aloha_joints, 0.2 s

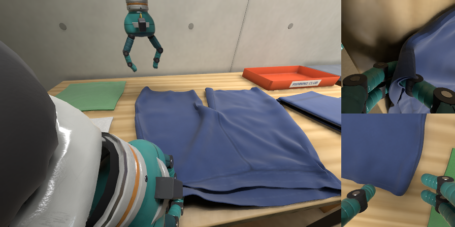R joints 82 59 -72 68 -88 86 142, 563 -327 142, -1 0 -100, 44 90 -1, 57, tips 0 -38 145, 12 37 146, -12 37 146. L joints 88 21 -98 119 50 -50 -102, 239 -134 34, 4 -47 -88, 62 -69 39, 0, tips 0 7 146, 12 -3 147, -12 -5 147. Torso joints 486. Base. Head -45 35. Camera 170 -62 260, 58 -58 -57, -71 -71 0
[1.542, 0.364, -1.702, 2.073, 0.879, -0.878, -1.778, 0.00, 0.000, 0.007, 0.146, 0.012, -0.003, 0.147, -0.012, -0.005, 0.147, 1.438, 1.026, -1.257, 1.181, -1.531, 1.509, 2.482, 0.45, 0.000, -0.038, 0.145, 0.012, 0.037, 0.146, -0.012, 0.037, 0.146, 0.486, 0.000, 0.000, 0.000, -0.786, 0.611]

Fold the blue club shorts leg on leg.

[1.542, 0.365, -1.702, 2.073, 0.880, -0.877, -1.779, 0.00, 0.000, -0.025, 0.124, 0.012, 0.023, 0.131, -0.012, 0.020, 0.132, 1.419, 0.924, -1.275, 1.009, -1.557, 1.462, 2.511, 0.45, 0.000, -0.038, 0.145, 0.012, 0.037, 0.146, -0.012, 0.037, 0.146, 0.486, 0.000, 0.000, 0.000, -0.784, 0.611]
